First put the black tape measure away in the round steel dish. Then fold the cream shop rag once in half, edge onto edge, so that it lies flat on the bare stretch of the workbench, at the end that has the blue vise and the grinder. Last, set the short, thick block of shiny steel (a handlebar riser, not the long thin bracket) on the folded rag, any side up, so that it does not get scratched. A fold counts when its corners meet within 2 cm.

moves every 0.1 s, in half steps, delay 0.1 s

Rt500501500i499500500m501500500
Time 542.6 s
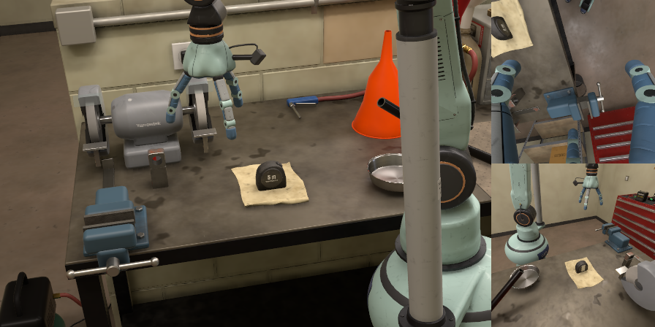C529 R481622512499600500444499417142t500418647i571541647m429541647e566550497

R504504509500508500500t500512500i490494500m510494500
R509512523500520500500
R515520534500530500500t500511499i491495499m509495499
R515522540500534500500t500507499i491495499m509495499
R515522540500536500500t500506500i490495500m510495500
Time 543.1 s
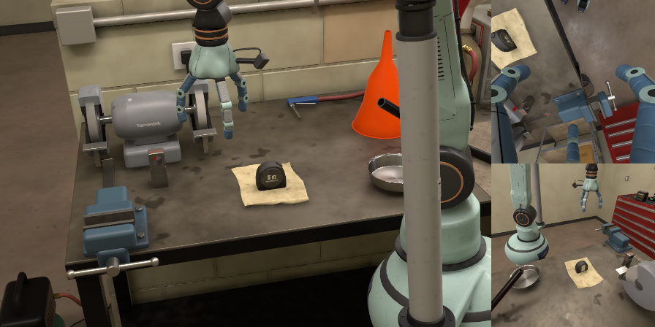C529 R483626518499600499431499428121t500431647i560534647m440534647e567550497

R515522540500536500500t500505500i490494500m510494500
R517522541502538500500t500506500i489494500m511494500
R515522540502536500500t500507500i490494500m510494500
R516522538500534498500t500508500i490494500m510494500
R515522540500536498500t500508500i490494500m510494500
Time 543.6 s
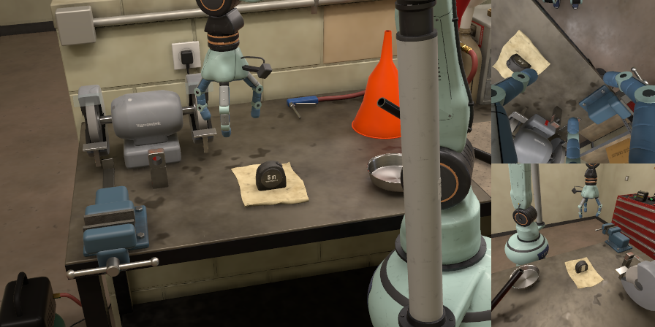C529 R487632529499600500410499456091t500441646i544526647m456526647e567550498

R515522540502536500500t500508500i496497500m504497500
R517524541502536500500t500509500i496497500m504497500
R517524541500538500500t500510500i497498500m503498500
R515522540500536500500t500503500i493496499m507497499
R515522540502536498500t500515497i478488493m522488493
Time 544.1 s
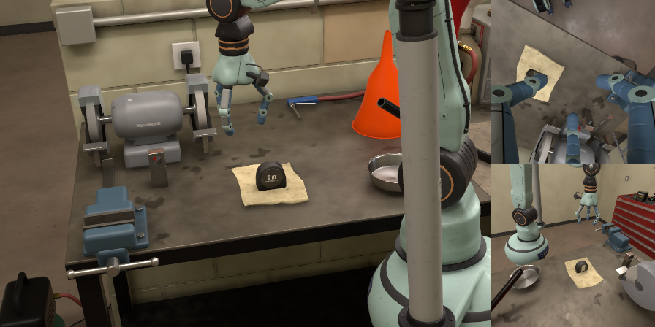C529 R491638541499600499400499490070t500455647i536521647m464521647e565551500

R517522541500536498500t500506499i494497499m506497499
R517522541500536500500t500518496i485492495m515491495
R515522540502536500500t500496502i512507504m488507504
R515522540502536500500
R515522540500536500500i513507503
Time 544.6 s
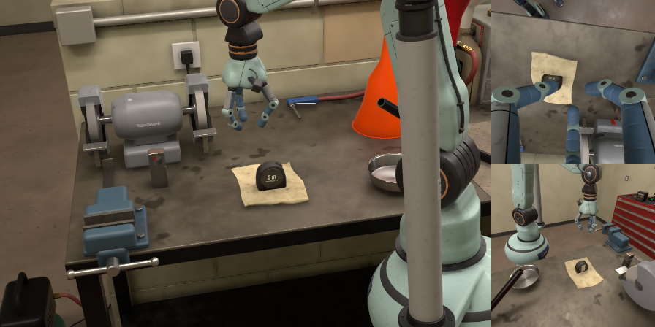C529 R496644552499600500403499525047t500465645i526515645m474515645e562552504

R517524541500536500500
R517524541502536498500t500499500m498501500
R515522540502536498500
R515522540500536500500
R515522540500536500500
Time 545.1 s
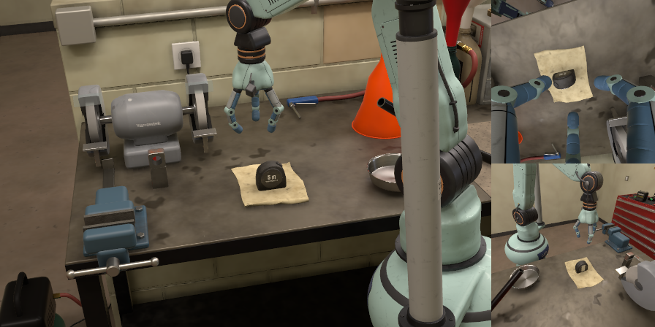C529 R500651564500600500418500557065t500459647i535520646m465521647e559554509

R515522540502536500500
R515522540502536500500
R515522540500536500500
R514526536500536500500
R513528532500536498500
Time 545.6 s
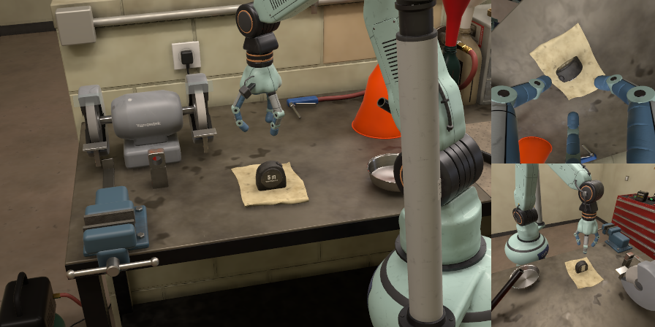C529 R504657575499600500442500582065t500459647i535520646m465521647e555556515

R510532527500536498500
R508536520502536500500
R506538512502534500500
R505536505500530500500
R502526502500520500500
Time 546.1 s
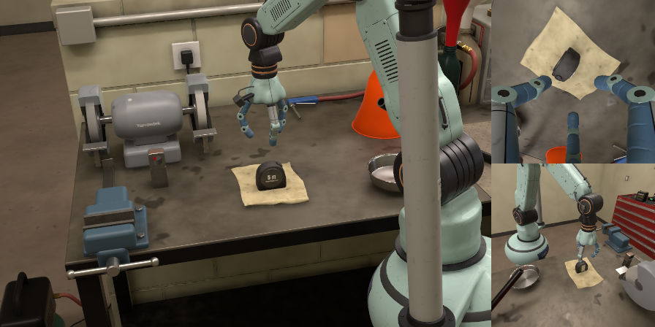C529 R506667581500600500473500596065t500459647i535520646m465521647e552560522

hold
hold
Rt500496500i499500500m501499500
Rt500483500i489494502m512493501
Ri491495503m509495503
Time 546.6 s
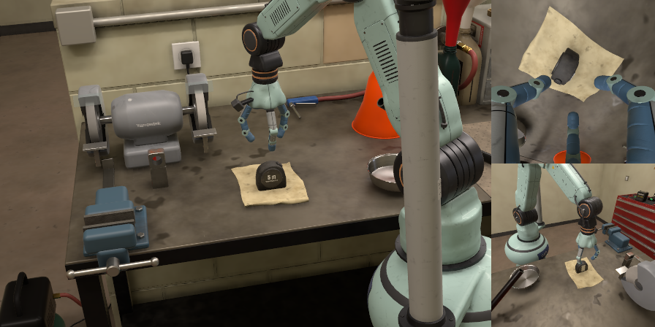C529 R506669581500600500478500598066t500457647i535520646m465520647e551561523

Ri491495503m510494503
Ri488493500m512493500
Ri487492499m514492498
Ri486492497m514492497
hold
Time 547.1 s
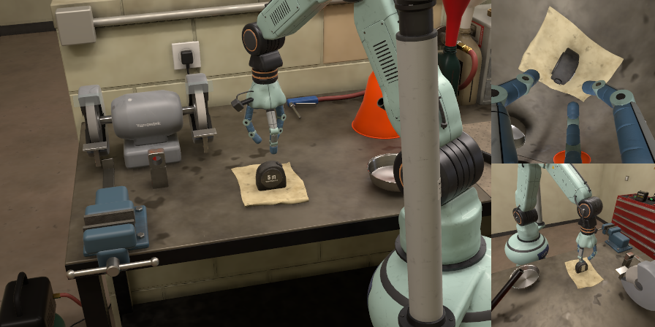C529 R506669581500600500478500598049t500442647i518510649m483510649e551561523

hold
hold
R500516500
R500532500500502500500
R500546500
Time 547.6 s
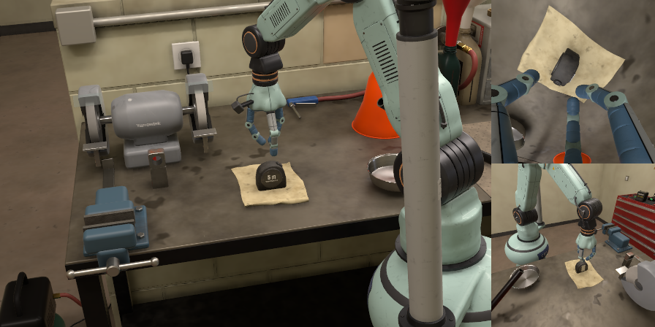C529 R506671581500600500479500598038t500442647i511506647m490506647e551561523

R500554498500502500500
R500558498
R498554498502502500500
R501544496
R502530492
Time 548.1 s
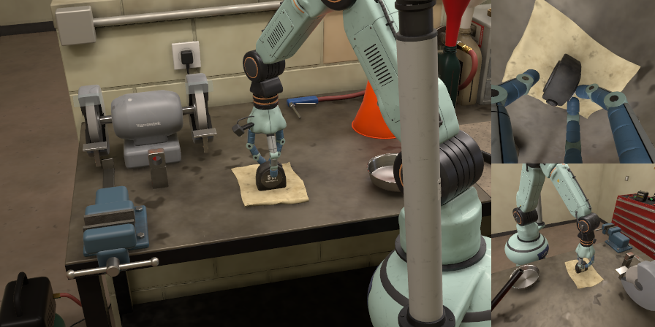C529 R506686581500600500481500598038t500442647i511506647m490506647e546565529

R502520492
R502516492
R499510494i499499500
Rm499499499
R500500500
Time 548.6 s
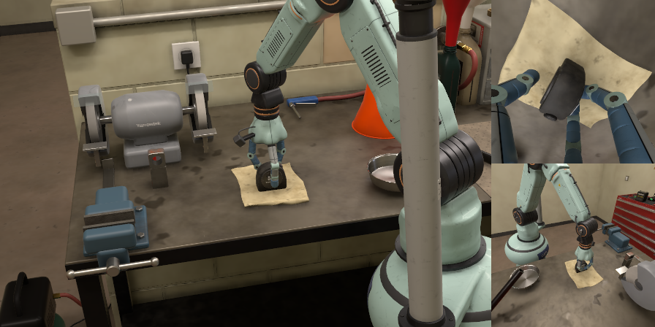C529 R507690579500600500481500598038t500442647i510506647m490506647e545567530

Ri499499500
hold
Rt500507500m500500501
Rt500527500i500500499
Rt500518504
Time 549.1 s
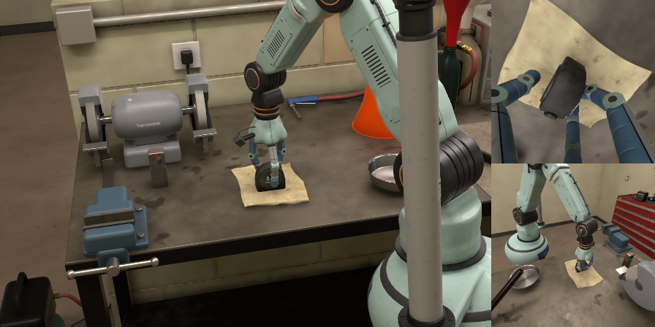C529 R507690579500600500481500598035t500446647i510506647m489506646e545567530

Rt500525499i501500500
Rt500526496
Rt500530492i501498501m501499499
Rt500530490i501494500m501495498
Rt500531487i501487498m501488496
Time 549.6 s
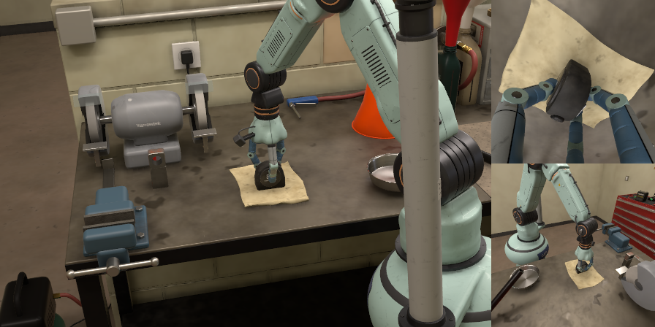C529 R507690579500600500481500598025t500470649i510513648m490513648e545567530

Rt500531486i500481496m500481494
Rt500532485i497479494m504479493
hold
hold
R500480500
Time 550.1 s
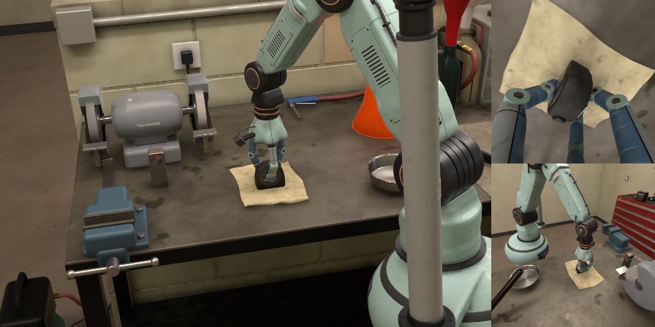C529 R507690579500600500481500598025t500472649i510513648m490513647e545567530

R504458501
R518438500
R537426500
R566442499
R593466499
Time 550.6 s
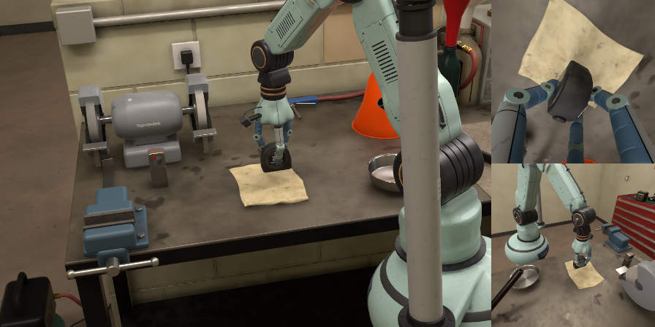C529 R513676580499600501481499598025t500472649i510513648m490513647e551561524

R605484499498502500500
R605494499
R609500500
R607500500
R607498498
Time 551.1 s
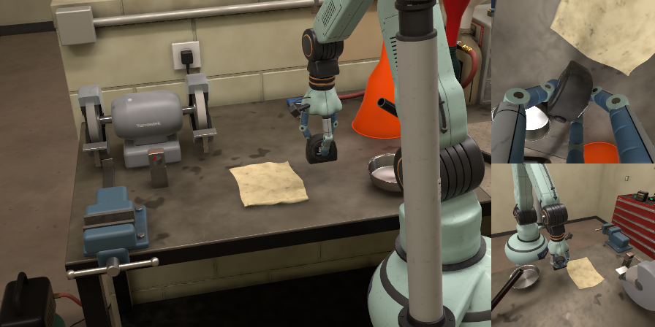C529 R542674580499600500481500598025t500472649i510513648m490513647e563555518

R607498498
R607500498
R607500500
R602500501
R590502500
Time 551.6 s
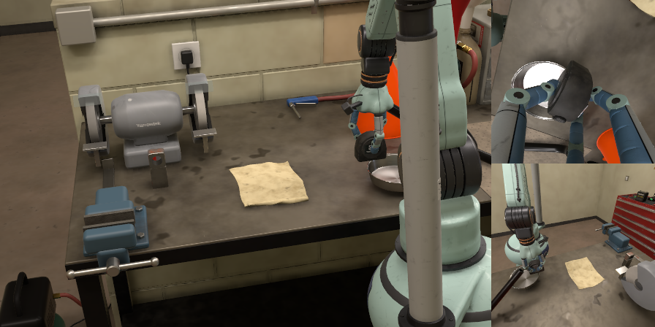C529 R571673580499600500481500598025t500472649i510513648m490513647e571553515

R564512500
R535520500
R514514501
hold
hold
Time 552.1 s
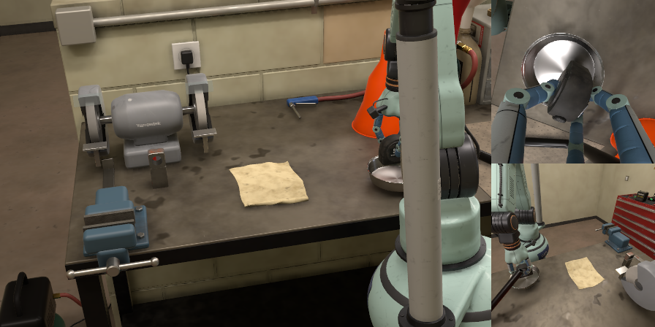C529 R583677580500600500481500598025t500472649i510513648m490513647e574554518

hold
R500512498
R502526498
R502534498
R503534497
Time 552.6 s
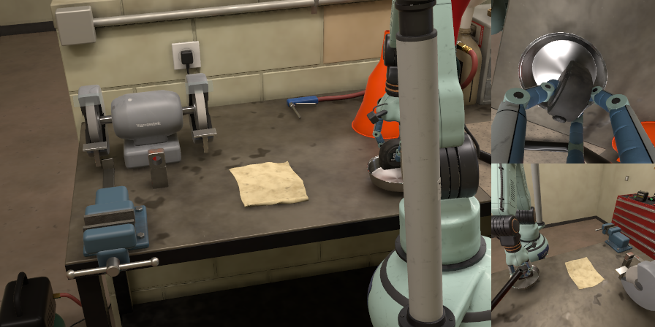C529 R584681580500600500481500598025t500472649i510513648m490513647e574554521

R503532497
R502524498
R500514498
hold
hold
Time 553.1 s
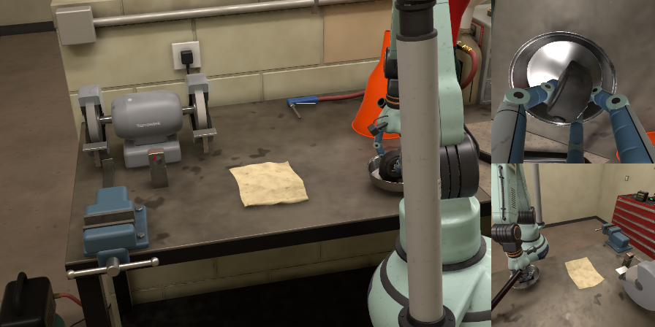C529 R584687580500600500481500598025t500472649i510513648m490513647e575557526

hold
Rt500494499i511506500m489506500
Rt500479499i509505499m491505499
Rt500480498i509505498m491505498
R500502500t500478498i510506499m489506499
Rt500491498i515505500m485505500
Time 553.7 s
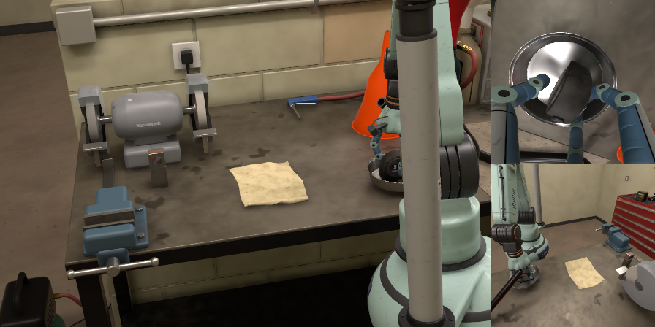C529 R584687580500600500481500598049t500453648i518518646m482518646e575557526

Rt500499499i514503501m486503501
Rt500505500i510500501m491500501
Rt500505501
Rm498499500
Rt500502500i501499500
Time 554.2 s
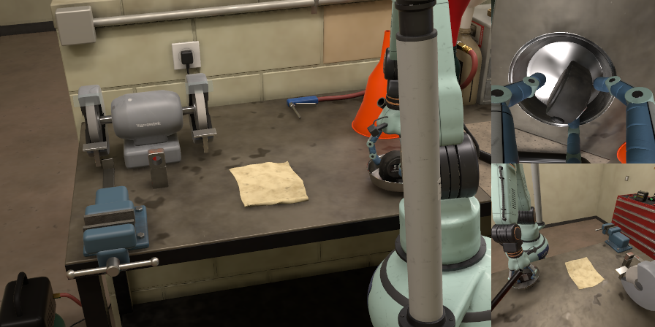C529 R584688580500600500481500598068t500452647i533520647m467520646e575557527

hold
hold
R500478500
R498454502
R491432502
R477424501
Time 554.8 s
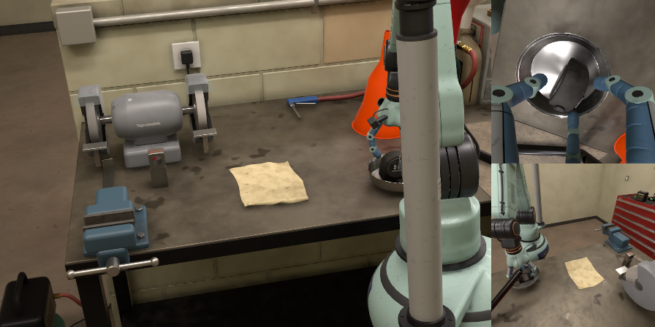C529 R584681580500600500482500598067t500453647i534520647m466520646e574555523

R443444499498498500500
R408474499
R391492500500498500500
R389500499
R391506500500498502500
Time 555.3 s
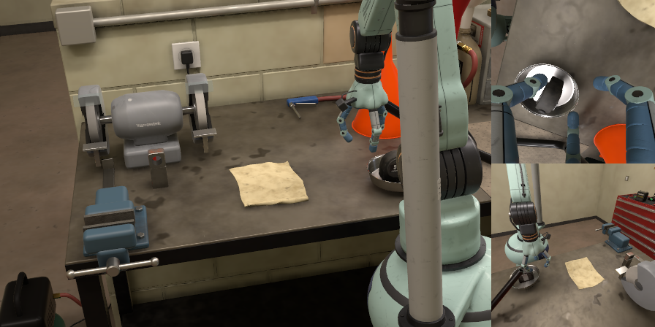C529 R562670579501600500480500598067t500453647i534520647m466520646e570552512

R391512500
R387514501500498502500
R387516499
R390516497500498502500
R392516498
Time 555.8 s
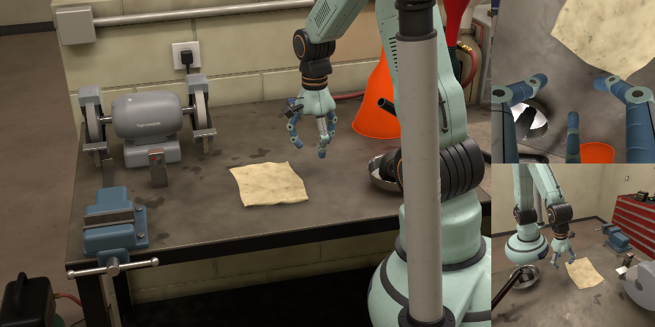C529 R532673578501600500479500598067t500453647i534520647m466520646e562555517

R396516499
R403514501501498504500
R424512499
R451508499500498502500
R475504501
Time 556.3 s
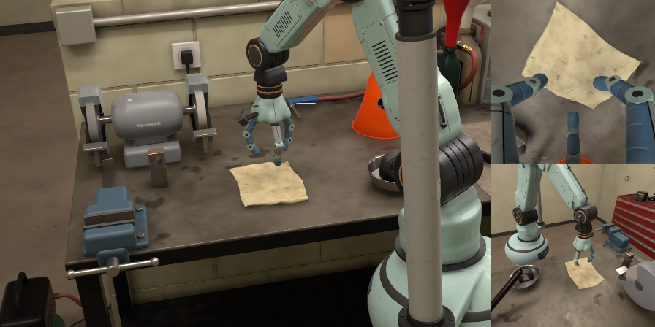C529 R508676578500600500478500597067t500453647i534520647m466520646e551561523

hold
hold
R500500500
Rt500509500i491495500m509494500
Ri491495503m509495503
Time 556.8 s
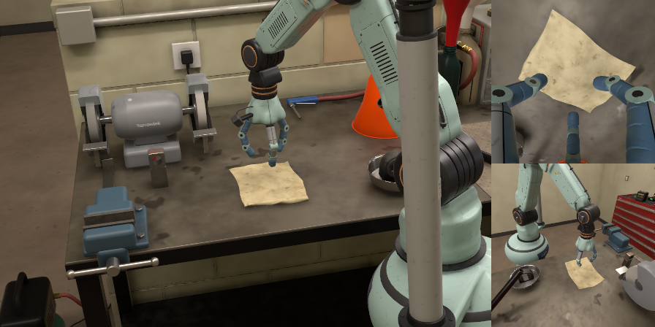C529 R506677577500600500477500597067t500453647i533520647m466520646e549562524

Ri491495503m509495503
Ri489494501m510495502
Ri486492498m512493499
Ri486492497m514492498
hold
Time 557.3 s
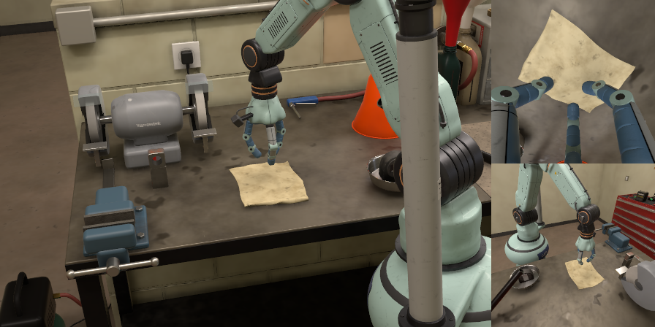C529 R506677577500600500477500597037t500462647i517510649m481511649e549562524

Rm506496498
Rm503498499
hold
hold
R500516500
R500534500500502500500
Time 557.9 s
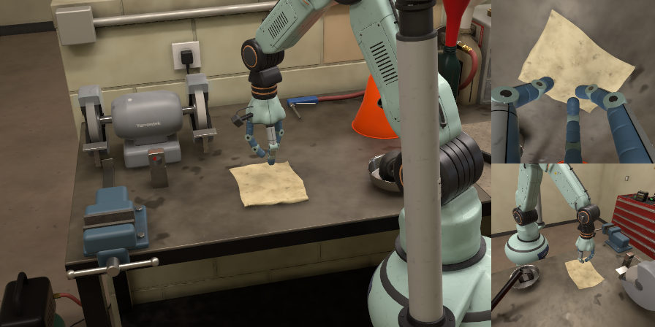C529 R506677578500600500477500597025t500462647i510506647m490506647e549562524

R500548502
R502556500
R502556500500502500500
R500548500
R500538500
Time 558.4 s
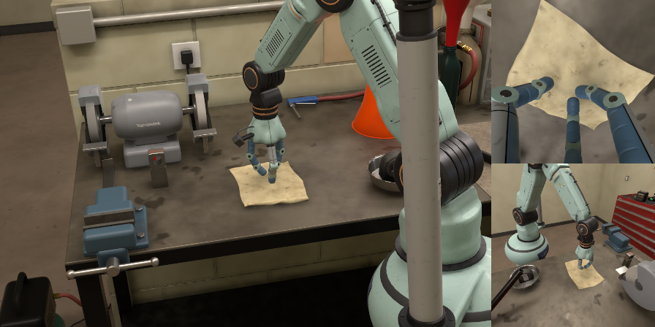C529 R506691578500600499479501598025t500462647i510506647m490506647e545567529

R500526500
R500522500
R500520500
R500512500
hold
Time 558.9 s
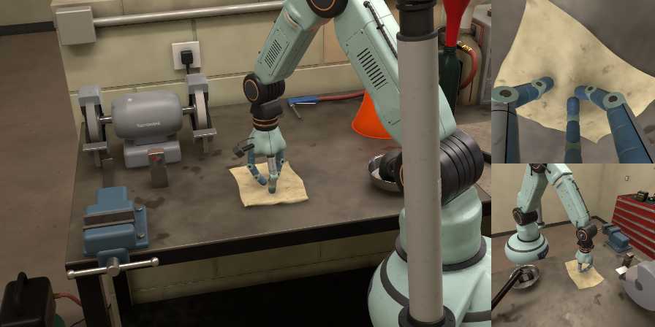C529 R506697578500600500479500598023t500462646i509506646m491505646e542570533

hold
hold
Rt500509501
hold
Rt500508500
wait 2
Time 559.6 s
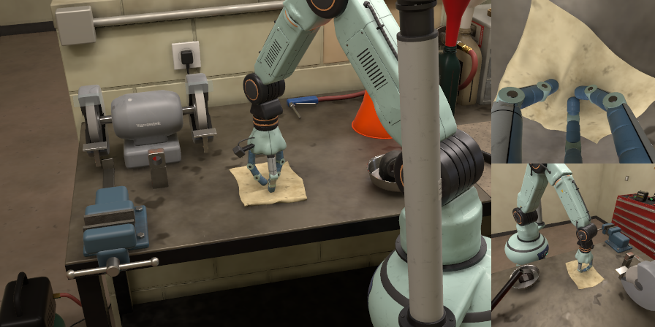C529 R506697578500600499479501598018t500470647i509506646m491506646e542570533

hold
hold
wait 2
Rt500512501
hold
hold
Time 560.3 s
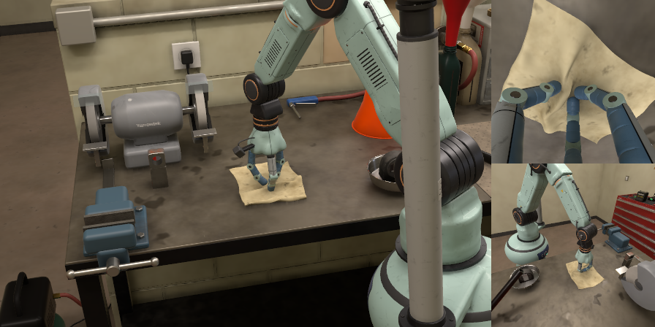C529 R506697578500600499479501598013t500477646i509506646m491505646e542570533

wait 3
Rt500498501
hold
hold
Rt500511499
hold
hold
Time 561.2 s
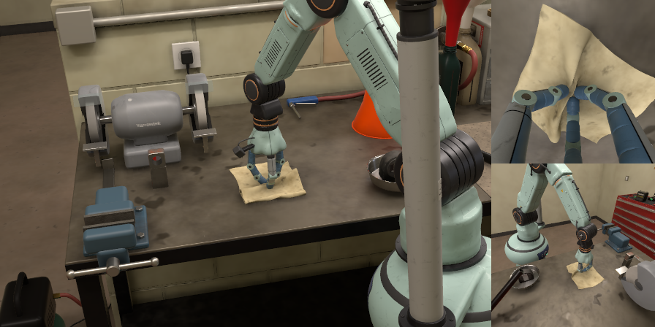C529 R506697578500600499479501598007t500486646i509505646m491505646e542570533

hold
hold
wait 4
R500492498
R501474496
R503458488
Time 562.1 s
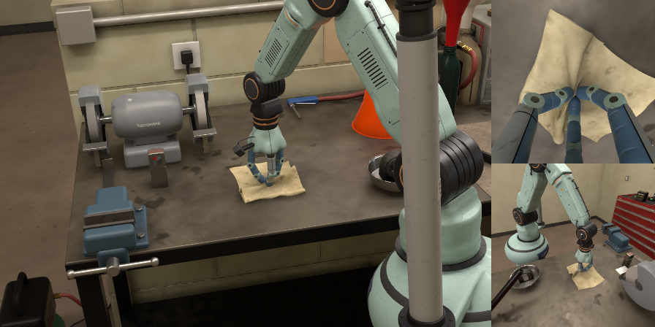C529 R506695578500600500479500598005t500492646i510508647m491507647e542569532

R504448481
R506450473
R505456468
R507464461
R508474457
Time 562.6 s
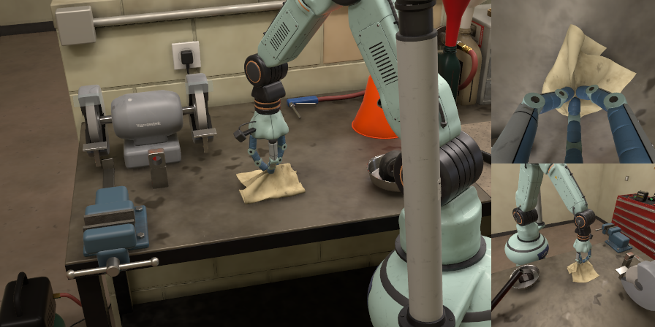C529 R507683571500600500479500598005t500493646i510508647m491507647e548562523

R511490451
R512506449
R508520457
R506528464500500500500
R507530471
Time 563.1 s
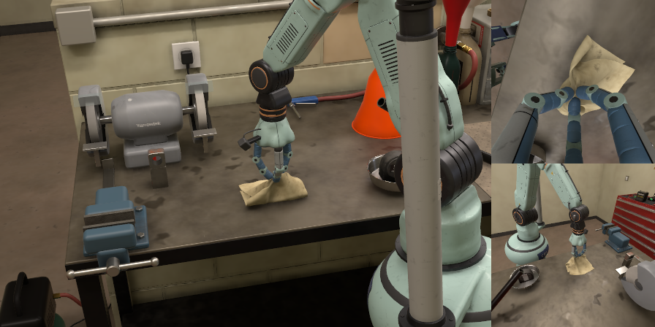C529 R510683558500600500479500598005t500493646i510508647m491507647e552558516

R506532473
R506536475
R505536477
R505530479
R503524480
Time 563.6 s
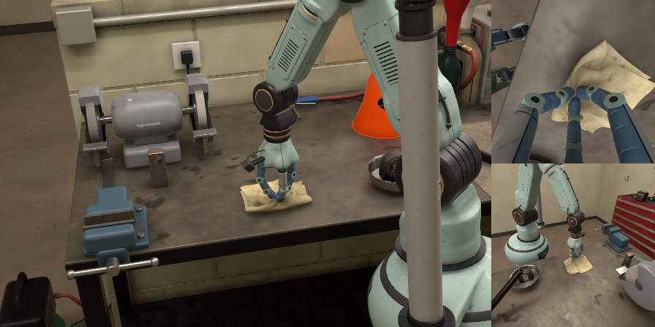C529 R512693551500600500479500598005t500493646i510508647m491507647e549559517

R503516488
hold
hold
hold
Rt500490501
Rt500486499
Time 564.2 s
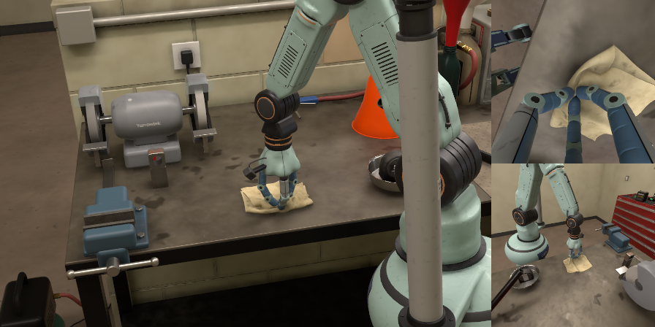C529 R512695549500600500479500598005t500492646i510508647m491507647e548560517

Rt500483501
Rt500480502
Rt500476502
Rt500477500
Rt500479499
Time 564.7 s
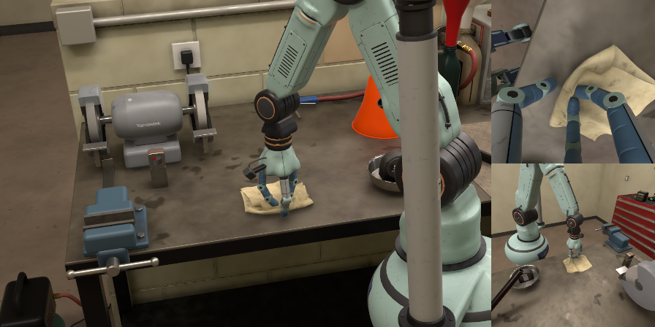C529 R512695549500600500479500598025t500462648i510506647m490506647e548560517

hold
Rt500493499
hold
hold
R500482500
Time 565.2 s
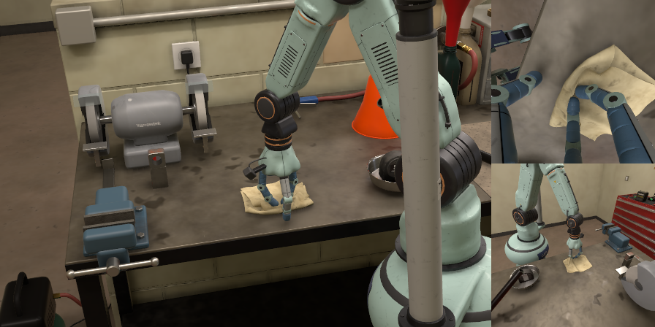C529 R512695549500600500479500598036t500446647i510506647m490506647e548560517

R496460501
R484444509
R467436517
R444444530
R424460538
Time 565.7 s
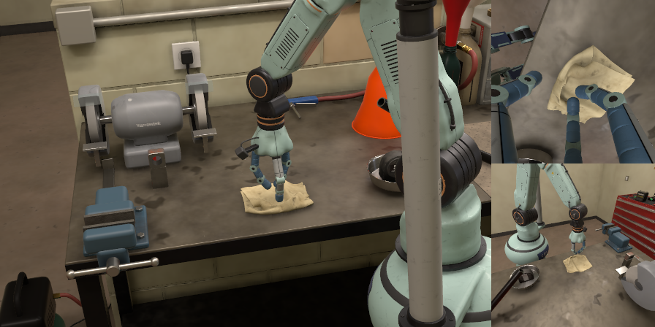C529 R507682552500600500479500598036t500446647i510506647m490506647e552557513

R412466544
R412468545
R414470544
R412470544
R410470545500498500500
